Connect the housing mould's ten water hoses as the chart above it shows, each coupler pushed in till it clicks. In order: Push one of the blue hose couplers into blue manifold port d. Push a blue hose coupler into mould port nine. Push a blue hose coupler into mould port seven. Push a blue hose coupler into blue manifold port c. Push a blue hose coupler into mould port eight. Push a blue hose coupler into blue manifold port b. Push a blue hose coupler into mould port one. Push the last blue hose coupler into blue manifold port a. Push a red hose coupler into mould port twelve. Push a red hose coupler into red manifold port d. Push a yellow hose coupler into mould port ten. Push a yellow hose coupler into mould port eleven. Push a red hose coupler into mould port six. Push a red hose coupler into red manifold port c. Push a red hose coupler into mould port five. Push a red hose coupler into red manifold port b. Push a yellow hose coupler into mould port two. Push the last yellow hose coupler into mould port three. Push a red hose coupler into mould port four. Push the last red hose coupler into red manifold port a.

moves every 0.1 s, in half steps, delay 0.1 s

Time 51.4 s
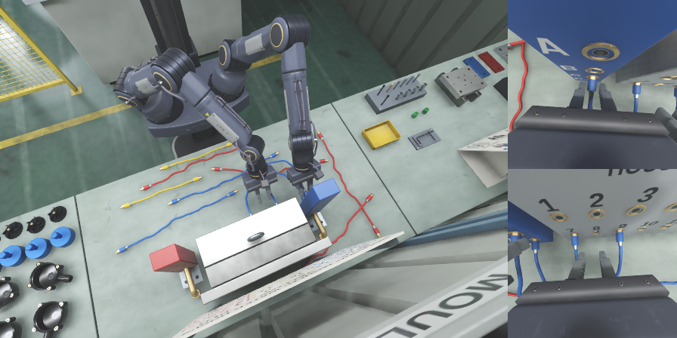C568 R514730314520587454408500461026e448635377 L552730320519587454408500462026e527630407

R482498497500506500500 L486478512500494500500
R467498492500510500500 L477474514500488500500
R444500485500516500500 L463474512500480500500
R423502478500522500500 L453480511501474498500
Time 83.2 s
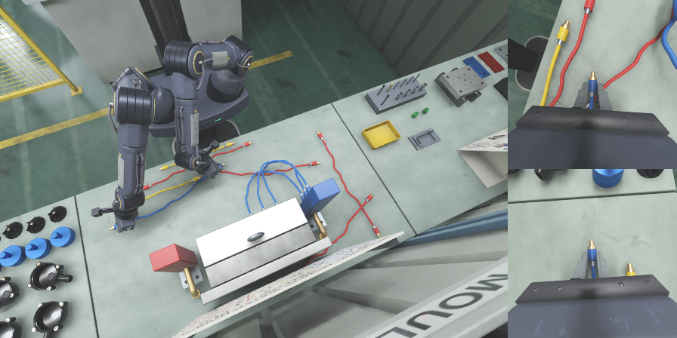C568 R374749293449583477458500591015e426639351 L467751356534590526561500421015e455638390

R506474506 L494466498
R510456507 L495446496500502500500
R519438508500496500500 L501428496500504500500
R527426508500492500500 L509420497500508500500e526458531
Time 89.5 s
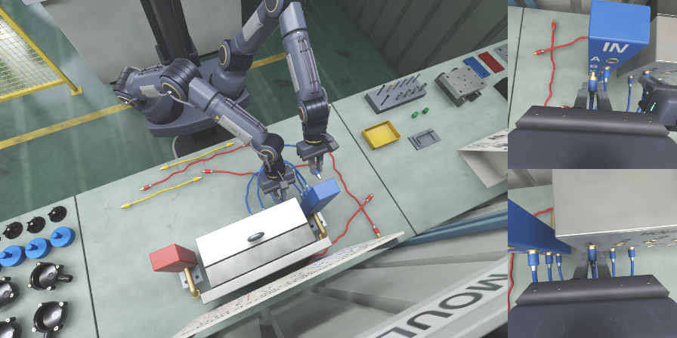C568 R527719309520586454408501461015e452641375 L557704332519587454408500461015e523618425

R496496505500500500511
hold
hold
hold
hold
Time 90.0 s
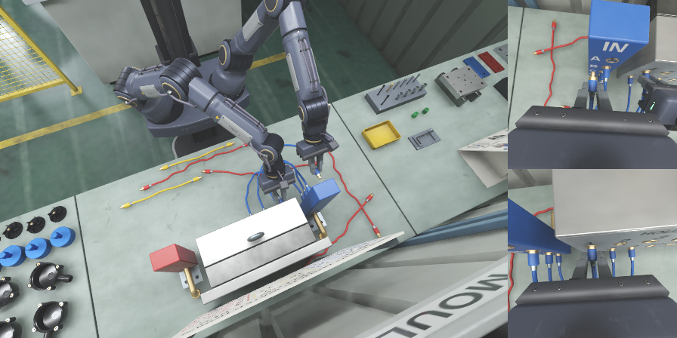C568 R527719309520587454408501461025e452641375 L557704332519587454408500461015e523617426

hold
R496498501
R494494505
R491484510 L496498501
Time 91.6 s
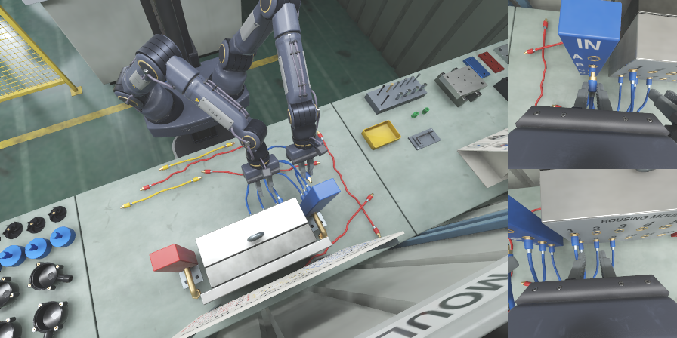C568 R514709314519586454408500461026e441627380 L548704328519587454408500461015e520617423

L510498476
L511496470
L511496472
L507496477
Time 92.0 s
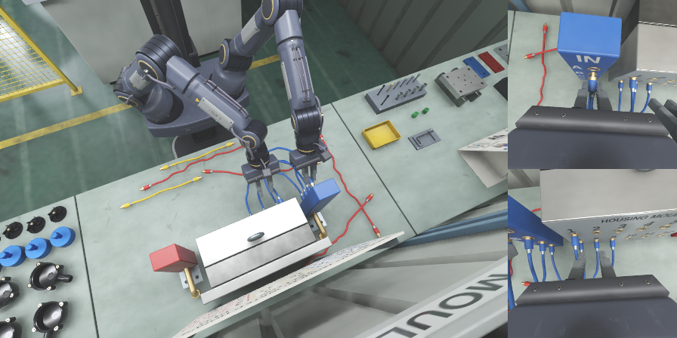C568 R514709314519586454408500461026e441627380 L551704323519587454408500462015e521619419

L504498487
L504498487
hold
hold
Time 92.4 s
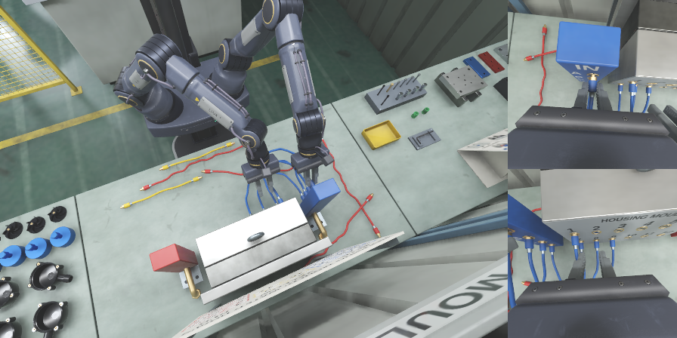C568 R514708314519586454408500461026e441627380 L552704321519587455408500461015e522620416

hold
L504498489
L505498485
L506498481
L510498476
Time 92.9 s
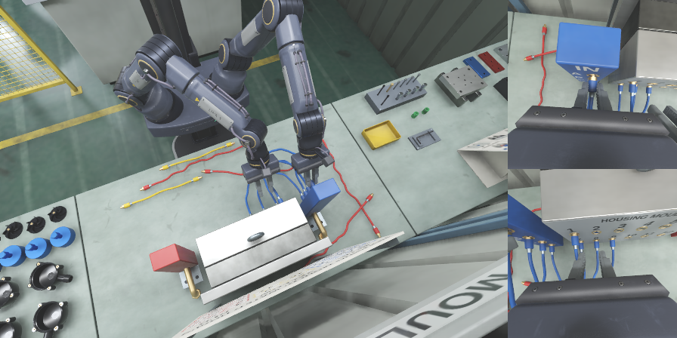C568 R514708314519586454408500461026e441627380 L552704321519588455408500461015e522621416

L510496476
L508496475
hold
hold
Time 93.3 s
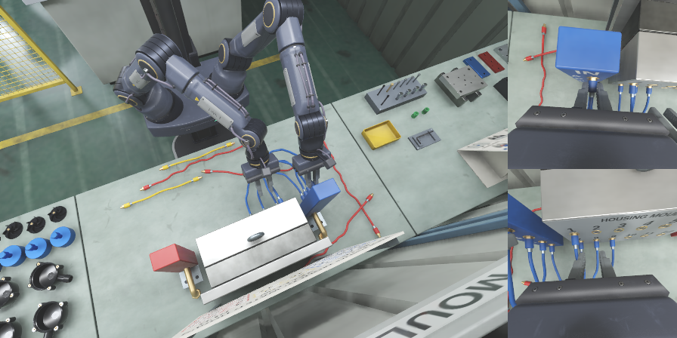C568 R513708315519586453408500461026e441627380 L552704320518588457408500461016e522622414

hold
L508498475490500497500
L508498473
L508498473
hold
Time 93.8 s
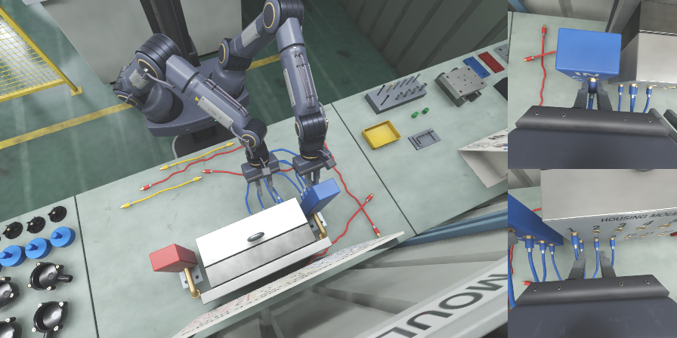C568 R513708315519586453408500461026e441627380 L553704319518588457408500461016e523622414

hold
L507496477
hold
L505496485
L500498492
L498498499
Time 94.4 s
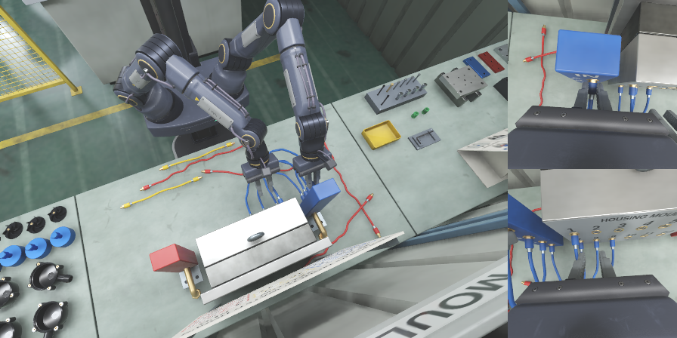C568 R513708314519586454408500461026e441627380 L553704319518588456408500462015e523622414

L494496505
L494496506
hold
hold
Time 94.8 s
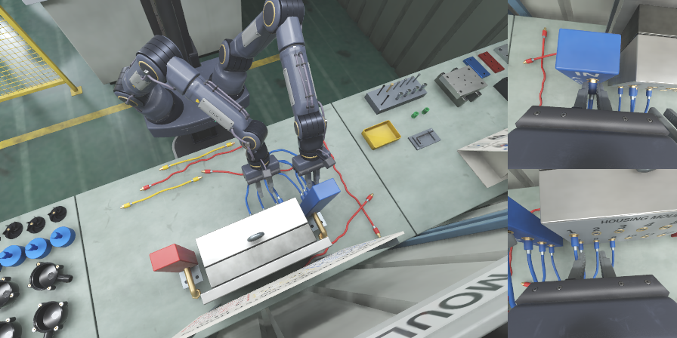C568 R514709314519587454408500461026e441627380 L553704319519587454408500461015e522621415

hold
L494496506500500500511
hold
hold
hold
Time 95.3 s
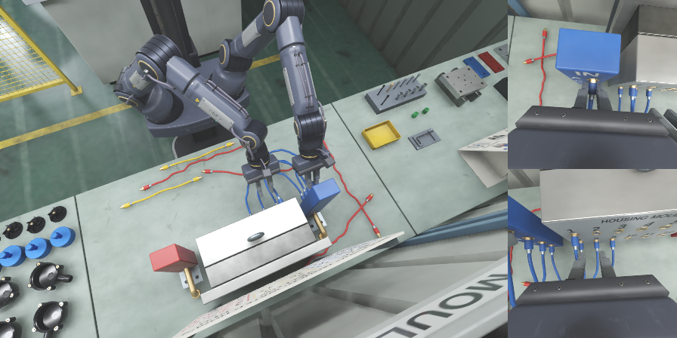C568 R514709314519587454408500461026e441627380 L553704319519586453408500461015e522621416

L497496503
hold
hold
L496492505
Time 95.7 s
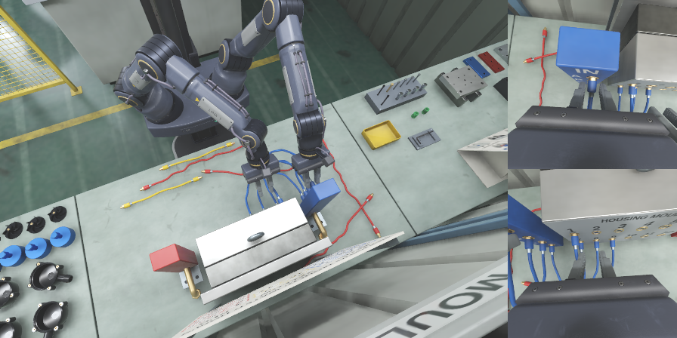C568 R514708314519586454408500461026e441627380 L552704320519586453408500461026e522621416

R493498502 L495484509
R483498501500504500500 L496476513500496500500
R466496500500508500500 L497472518500490500500
R445496502500514500500 L497468522500482500500
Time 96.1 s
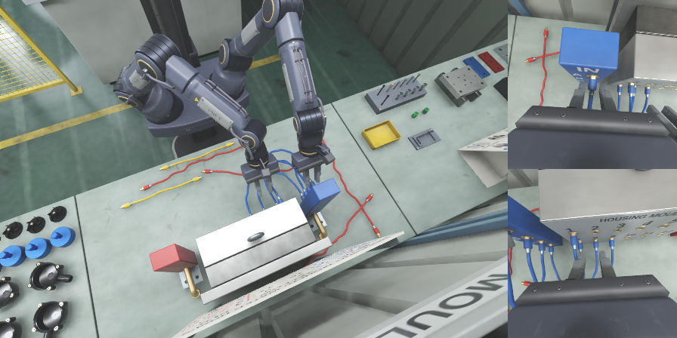C568 R512709314519587454407500462026e441626380 L552701321519587454408500461026e521619418

R424494502500518500500 L499468525501474503500
R404494500500522500500 L504470528501468503500
R395494501500526500500 L506478529499466502500
R389494501500528500500 L508482530499462502500
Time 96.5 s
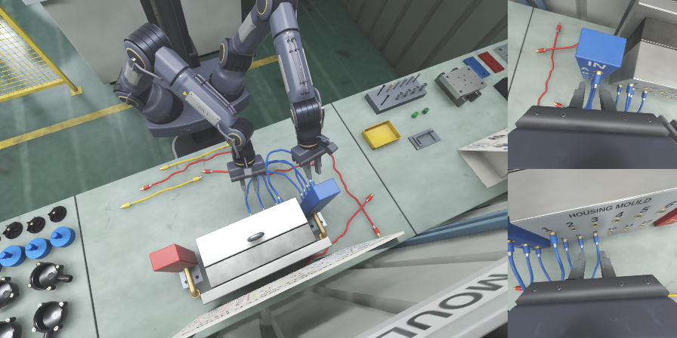C568 R498708314513586452404500473026e435621384 L553695326526587458416499445026e517616421

R387494501500528500500 L510484530499462502500
R389494501500526500500 L510486530499464502500
R388494503500528500500e452476512 L509490532499462504500
R391494502500528500500 L509492532501462504500
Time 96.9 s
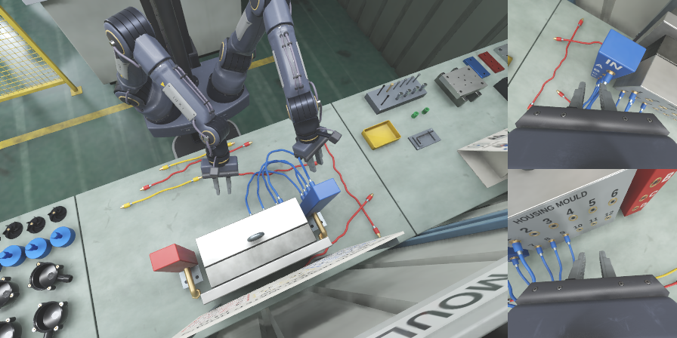C568 R475707314504586450400500493026e425614389 L555692332535587466434497425026e513614423

R389494501500528500500 L511494533499464502500
R389494501499528502500 L510496535499464502500
R389494501501526503500 L510498536499464502500
R391494502502526501500 L510500535499462504500
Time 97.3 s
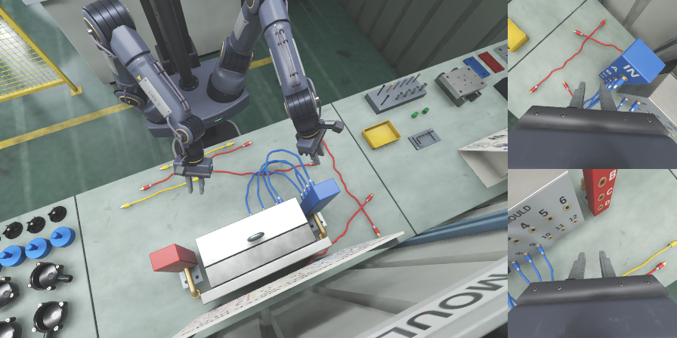C568 R452706314494586450401501513026e415610392 L557691339541588475456495410026e510613423

R393496502500528500500 L507502531499464504500
R403496502500524500500 L508504528499468502500
R420496502499520502500 L507504525498474499500
R443496501499514502500 L505502518498482499500
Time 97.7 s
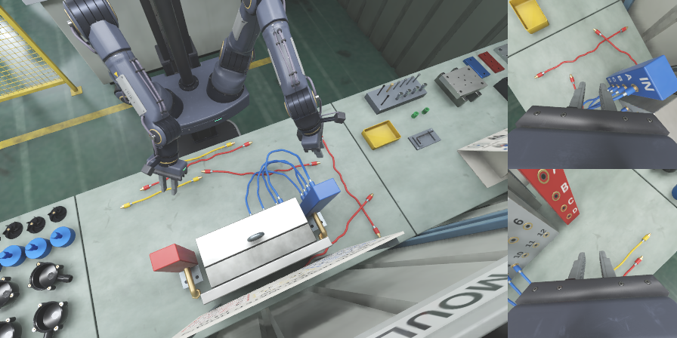C568 R431705314485587453405501531026e405607394 L559692345544589486481494402026e508612423

R466496502500510500500 L502500513499488502500
R481498500 L500500506
L499500502500498500500
hold
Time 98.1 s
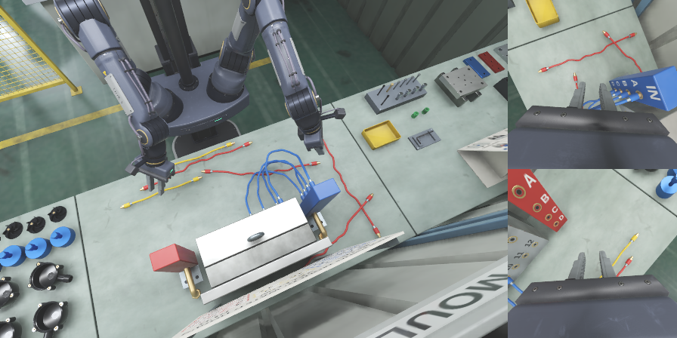C568 R422705314482587454408500538026e401607395 L560692348544589489490493401026e507612422

hold
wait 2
R501498503 L499498502
hold
hold
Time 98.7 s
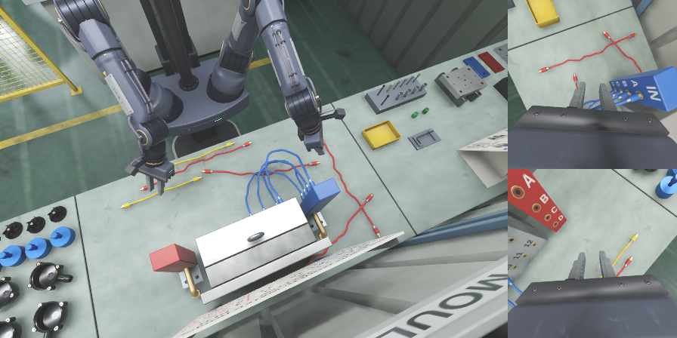C568 R422705314481587454408500538026e401607395 L560692348545589489490493401026e507612422

hold
B500501500
B502507500
B505519500
L503500503 B509534499
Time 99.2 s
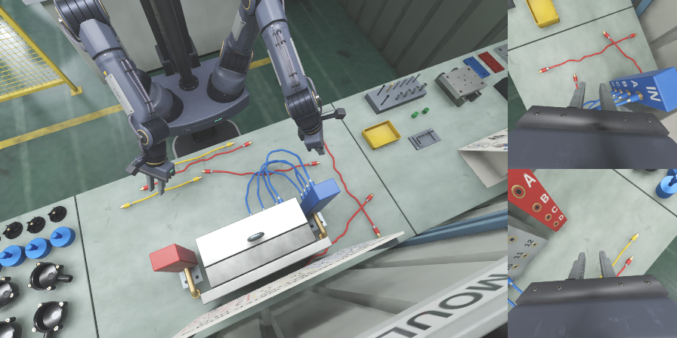C568 R423705314482587454408500538026e402607395 L561692348545589489490493401026e508612422

B512546499
B515555499
B516559499
B517560499
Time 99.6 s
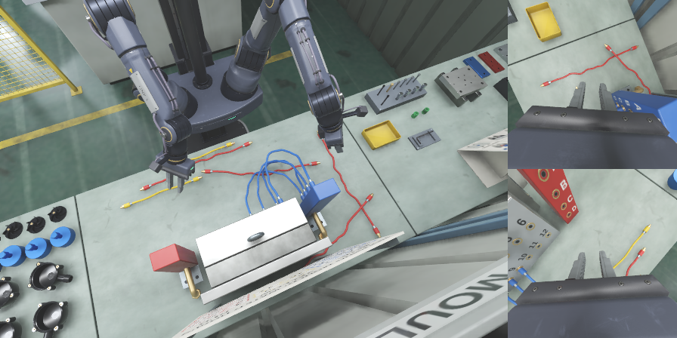C568 R441705317481587454408500538026e420607397 L579692350545589489490493401026e526612425

B516557499
B514552499
B511543499
B508532500
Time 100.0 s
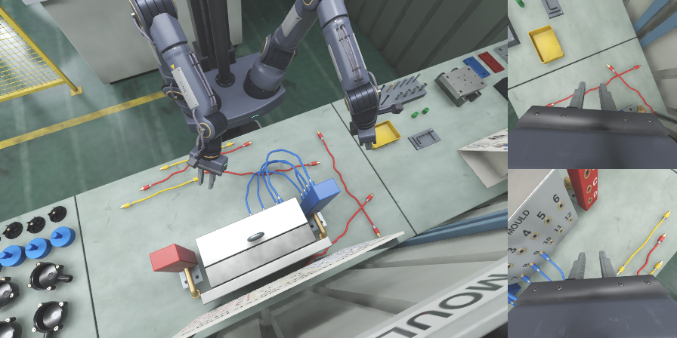C568 R465705320481587454408500538026e444607401 L603693353544589489490493401026e550612428

L496498501 B505516500
hold
hold
hold
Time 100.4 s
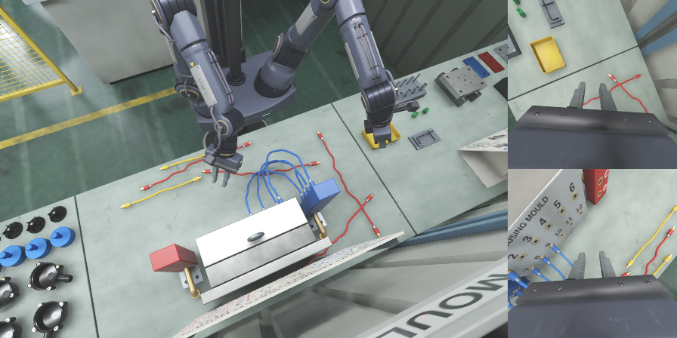C568 R474705321481587454408500539026e453607402 L612693354544589489490493401026e559612429

hold
hold
hold
hold
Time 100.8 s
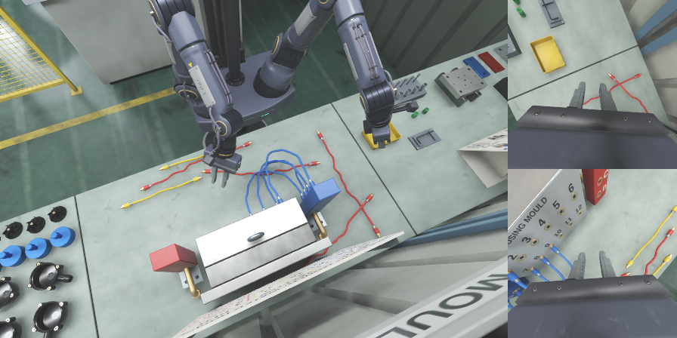C568 R474705321481587454408500539026e453607402 L612693354545589489490493401026e559612429

L499506496500496500500
L503518490499492502500
L506534481498484501500
L507548471496478501500
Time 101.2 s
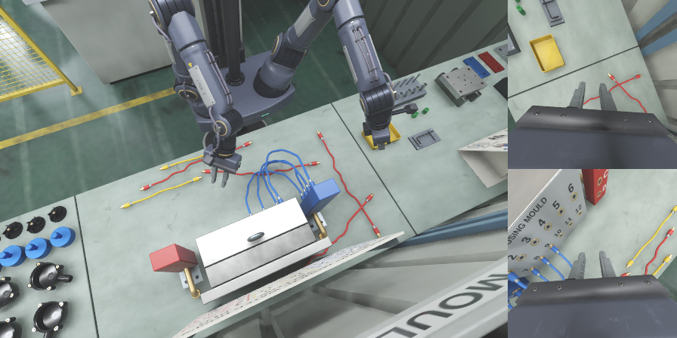C568 R473705321481587454408500539026e453607402 L612694353544589490493493401026e559613426

L508560459496472501500
L509572455495466503500
L513580452495462503500
L513580450493462502500
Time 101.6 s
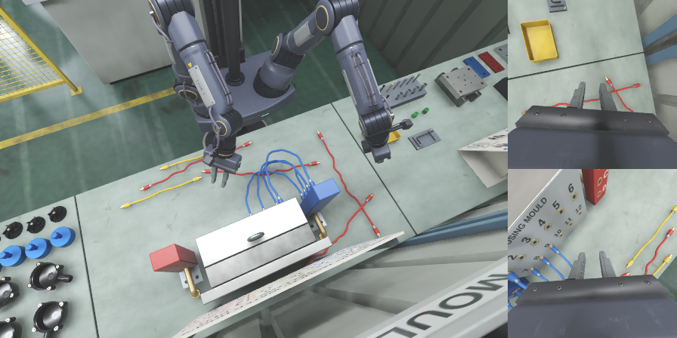C568 R473705321481587454408500539026e453607402 L614707345545589497513490401026e558621411

L513578452493464502500
L512578453494464500500
L512582453494464500500
L512580453494464500500
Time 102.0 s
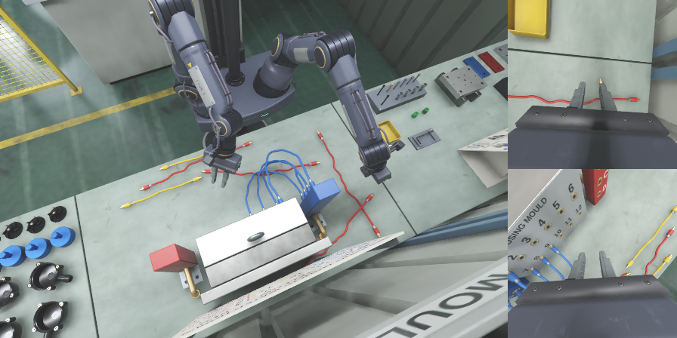C568 R473705321481587454408500539026e452607402 L617724334543590505539487409026e559636394

L512572460494468500500
L509558469494474500500
L506542479496482501500
L504526487496490499500
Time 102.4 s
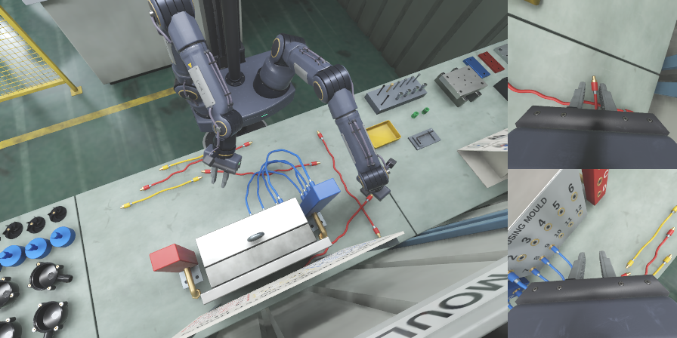C568 R473705321481587454408500539026e452607402 L619739325541591512559484421026e562655382

L502510494498496499500
hold
hold
hold
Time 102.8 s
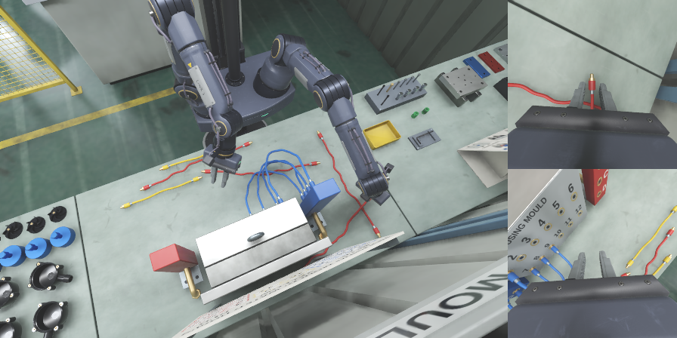C568 R473705321481587454408500539026e452607402 L620743323540591513563483424026e563660381

hold
hold
L500496500
hold
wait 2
